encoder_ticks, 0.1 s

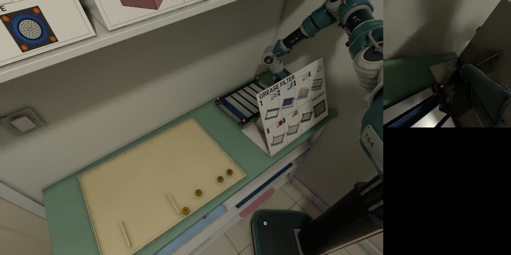R joints 53 103 -107 87 -78 75 -4, 82 -592 928, 0 0 -100, -95 32 0, 11, tips 17 28 107, 17 66 108, 6 44 74, -10 40 66, -22 39 60. Torso joints 841. Base. Camera 479 275 1649, 8 -65 -76, -100 -5 -7
2652,3219,835,3035,1162,2907,1998,11,17,28,107,17,66,108,6,44,74,-10,40,66,-22,39,60,841,0,0,2048

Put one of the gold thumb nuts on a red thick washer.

2659,3181,883,3020,1139,2955,2008,12,17,28,107,17,66,108,6,44,73,-10,40,66,-21,39,60,841,0,0,2048
